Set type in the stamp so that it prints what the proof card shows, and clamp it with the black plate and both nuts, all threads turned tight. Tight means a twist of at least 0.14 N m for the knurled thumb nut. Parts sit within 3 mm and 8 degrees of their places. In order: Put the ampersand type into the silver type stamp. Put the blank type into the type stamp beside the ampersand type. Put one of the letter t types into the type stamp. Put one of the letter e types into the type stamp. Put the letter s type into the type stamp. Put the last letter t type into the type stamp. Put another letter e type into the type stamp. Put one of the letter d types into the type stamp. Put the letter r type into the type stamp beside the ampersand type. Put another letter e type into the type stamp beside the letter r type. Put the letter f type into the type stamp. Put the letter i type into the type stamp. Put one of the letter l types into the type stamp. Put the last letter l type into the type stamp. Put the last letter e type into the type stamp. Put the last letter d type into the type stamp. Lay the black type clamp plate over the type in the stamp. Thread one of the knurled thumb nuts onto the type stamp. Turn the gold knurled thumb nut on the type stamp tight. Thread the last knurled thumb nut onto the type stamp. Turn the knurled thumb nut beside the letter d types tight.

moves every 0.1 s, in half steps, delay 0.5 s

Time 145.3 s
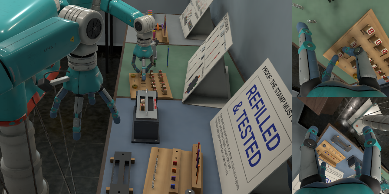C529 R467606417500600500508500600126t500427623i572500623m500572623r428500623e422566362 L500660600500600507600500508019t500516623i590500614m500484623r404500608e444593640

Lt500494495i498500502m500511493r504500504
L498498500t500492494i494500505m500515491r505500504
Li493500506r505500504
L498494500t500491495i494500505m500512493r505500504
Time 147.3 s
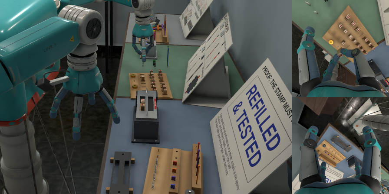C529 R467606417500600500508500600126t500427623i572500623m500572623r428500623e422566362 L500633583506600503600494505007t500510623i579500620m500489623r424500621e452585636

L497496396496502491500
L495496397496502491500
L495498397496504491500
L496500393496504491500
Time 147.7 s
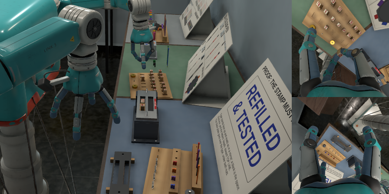C529 R467606417500600500508500600126t500427623i572500623m500572623r428500623e422566362 L500632560512599500599488503007t500510623i576500622m500489623r424500621e465591624

L498502394495502493500
L497506398497502495500
L498514416497502495500
L498522445
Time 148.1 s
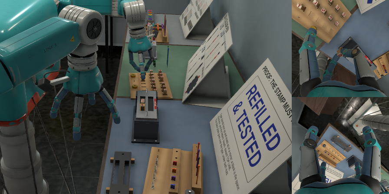C529 R467606417500600500508500600126t500427623i572500623m500572623r428500623e422566362 L500632537519598496598481502007t500510623i576500622m500489623r424500621e476594606

L497518471
L498506489
hold
hold
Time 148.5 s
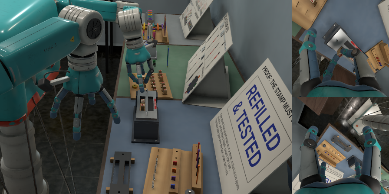C529 R467606417500600500508500600126t500427623i572500623m500572623r428500623e422566362 L500633517523597494597477501007t500510623i576500622m500489623r424500621e481595591

L500506500
L500514498
L498514498
L496510499
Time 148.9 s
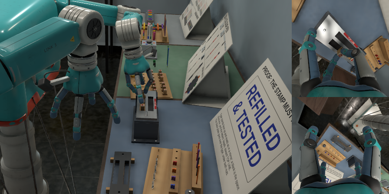C529 R467606417500600500508500600126t500427623i572500623m500572623r428500623e422566362 L500637509524597493597476501007t500510623i576500622m500489623r424500621e482597584

L494504501500500502500
L492498500501500504500
L496498499502500513500
L501500496500500520500
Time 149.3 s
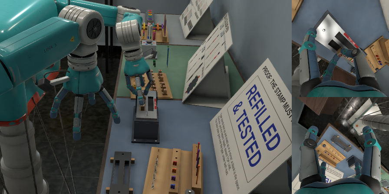C529 R467606417500600500508500600126t500427623i572500623m500572623r428500623e422566362 L500639509524597493597476500007t500510623i576500622m500489623r424500621e482598584

L505502495499502524500
L507502495499502526500
L507500495500500520500
L505500497500500512500
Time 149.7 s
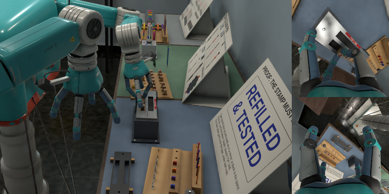C529 R467606417500600500508500600126t500427623i572500623m500572623r428500623e422566362 L499641508521597493598478500007t500510623i576500622m500489623r424500621e482599583

hold
hold
hold
Lt500496498m500507497
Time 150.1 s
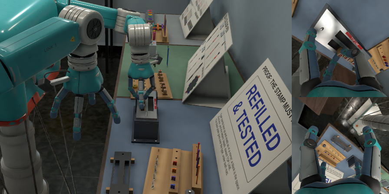C529 R467606417500600500508500600126t500427623i572500623m500572623r428500623e422566362 L500642508506600493600494500007t500510623i576500622m500489623r424500621e482600581

L500496500500500498500t500501500m500501500
Lt500502500m500499500
L498496500501500496500t500502500m500497500
hold
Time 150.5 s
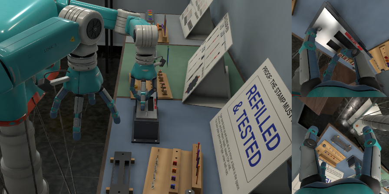C529 R467606417500600500508500600126t500427623i572500623m500572623r428500623e422566362 L501642507500600493600500500007t500510623i576500622m500489623r424500621e482600580

L498494500500500498500t500501500i501500499r499500499
L498490500t500501500i508500496r492500496
L498486500t500502500i512500494r489500494
L498482502i512500493r485500491
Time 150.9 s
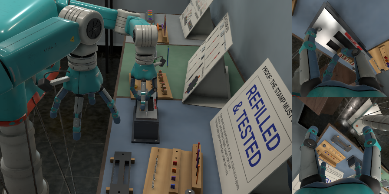C529 R467606417500600500508500600126t500427623i572500623m500572623r428500623e422566362 L501642507501600493600499500011t500512623i576500622m500488623r424500621e482600580

L499478504500500502500i510500493
L498472522r492500495
L498466544i506500496r494500496
L498472573500498500500r496500497
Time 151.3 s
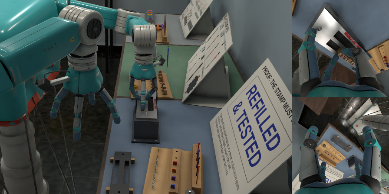C529 R467606417500600500508500600126t500427623i572500623m500572623r428500623e422566362 L501642507502600493600498500013t500513623i577500621m500486623r423500621e482600580

L499484593502498500500r498500498
L498492607504498501500i505500495
L500496610504496501500r499500499
L500496610r497500497
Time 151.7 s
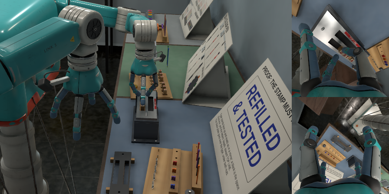C529 R467606417500600500508500600126t500427623i572500623m500572623r428500623e422566362 L501637510502600493600498500015t500514623i588500615m500486623r407500611e482597584

L500496608504498503500r497500497
L500496606504496503500
L501498604504496501500
L498498606504496501500r498500498
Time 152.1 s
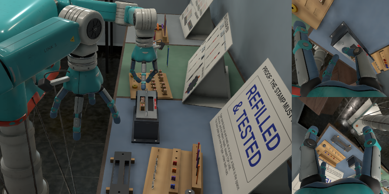C529 R467606417500600500508500600126t500427623i572500623m500572623r428500623e422566362 L501634528502600494600498501015t500514623i593500611m500486623r406500610e479596599

L496502607i500500501
L497516603502496500500
L496536595504496501500i500500501
L497562569r498500498
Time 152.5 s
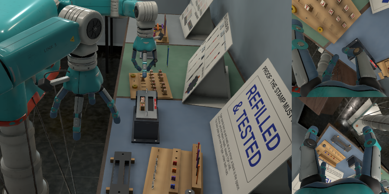C529 R467606417500600500508500600126t500427623i572500623m500572623r428500623e422566362 L501634552501600496600499504015t500514623i596500608m500486623r406500610e469594618

L500578541502498500500
L501572518i501500499
L499552504r498500498
L498526500
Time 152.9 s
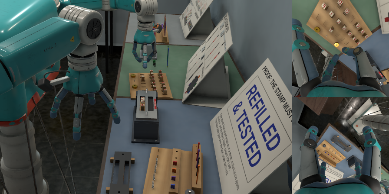C529 R467606417500600500508500600126t500427623i572500623m500572623r428500623e422566362 L501636575500600498600500506015t500514623i597500608m500486623r406500611e456591632

L498506500
L498498500r498500498
hold
L498498500t500502500m500498500r498500498
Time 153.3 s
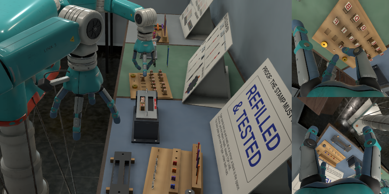C529 R467606417500600500508500600126t500427623i572500623m500572623r428500623e422566362 L501652585500600500600500508015t500514623i595500610m500486623r407500611e449595637

L498506498r495500496
L499516496
L500518498
L500512500
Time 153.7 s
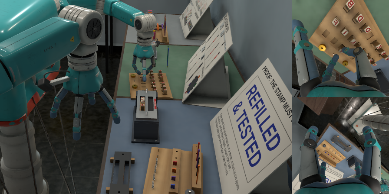C529 R467606417500600500508500600126t500427623i572500623m500572623r428500623e422566362 L500656585500600500600500508015t500514623i595500610m500486623r408500612e449597637

L500504500
hold
hold
hold
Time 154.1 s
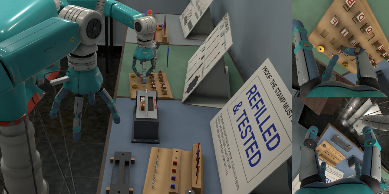C529 R467606417500600500508500600126t500427623i572500623m500572623r428500623e422566362 L500658585500600500600500508019t500516623i595500610m500484623r406500610e449598636

Lt500495500m500505500
L498496500
Lt500495500m500506500
Lt500495500m500506500
Lt500497500m500504500
Lt500497498i501500499m500506497
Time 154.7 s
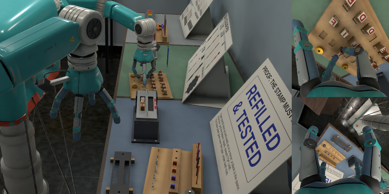C529 R467606417500600500508500600126t500427623i572500623m500572623r428500623e422566362 L501660585500600500600500508019t500516623i595500610m500484623r404500609e450599636

Lt500494496i499500501m500511493r502500502
Lt500491494i496500504m500514491r505500504
Li494500505r507500506
Lt500490495i494500505
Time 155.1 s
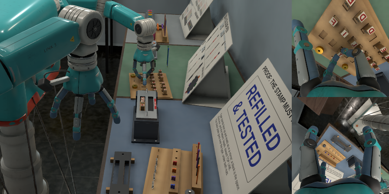C529 R467606417500600500508500600126t500427623i572500623m500572623r428500623e422566362 L501660585500600500600500508010t500512624i595500610m500488624r404500609e450599636

L500494500i495500504r505500504
L500492500i495500503r505500503
L498482500
L496462499
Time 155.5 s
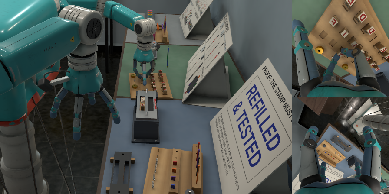C529 R467606417500600500508500600126t500427623i572500623m500572623r428500623e422566362 L501660585500600500600500508007t500511623i593500612m500490623r407500612e450599636

L496438497i495500503r505500503
L499416494500502498500
L500404478499502494500i494500503r506500503
L498410449498502491500
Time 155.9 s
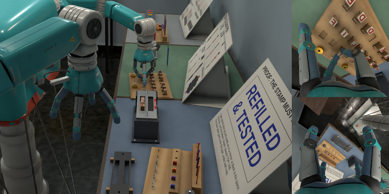C529 R467606417500600500508500600126t500427623i572500623m500572623r428500623e422566362 L501659585500600500600500508007t500510623i586500617m500490623r414500617e450599636

L496430422496504491500
L498456402496504489500i497500501r504500502
L500476394496504489500
L498490392496504489500
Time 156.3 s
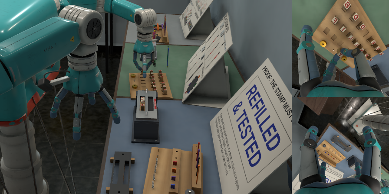C529 R467606417500600500508500600126t500427623i572500623m500572623r428500623e422566362 L501645584501600500600499507007t500510623i581500619m500490623r419500619e451592636

L494496391496504489500
L495498389496502489500
L495498389496502489500
L495498389496504489500
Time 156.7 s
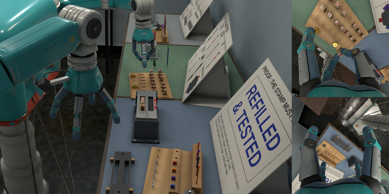C529 R467606417500600500508500600126t500427623i572500623m500572623r428500623e422566362 L501633568508600497600492505007t500510623i578500621m500490623r422500621e458591631

L496500393498504491500
L497504396498502491500
L496514412497502493500
L497524440
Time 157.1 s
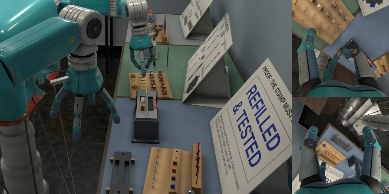C529 R467606417500600500508500600126t500427623i572500623m500572623r428500623e422566362 L500632541517598494599483503007t500510623i576500621m500490623r425500622e474595610

L498520469
L498508487
hold
hold
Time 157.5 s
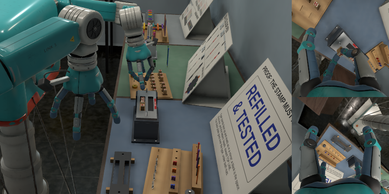C529 R467606417500600500508500600126t500427623i572500623m500572623r428500623e422566362 L500633521523597492597477501007t500510623i576500621m500490623r425500622e480597595

hold
L498506500
L497514495
L495514495
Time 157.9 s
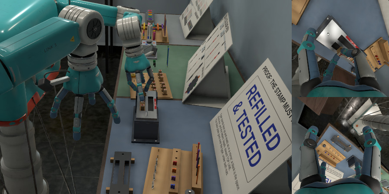C529 R467606417500600500508500600126t500427623i572500623m500572623r428500623e422566362 L500637512524597492597476501007t500510623i576500621m500490623r425500622e482599587

L496508497
L494502499
L490500498499500504500
L494500497500500512500
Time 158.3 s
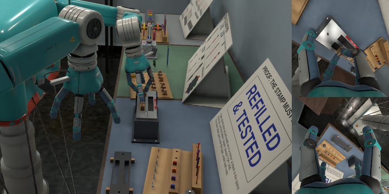C529 R467606417500600500508500600126t500427623i572500623m500572623r428500623e422566362 L500639512524597491597476501007t500510623i576500621m500490623r425500622e481600587

L500500498500502520500
L505502497501502525500
L507502495501502527500
L505500495500502520500
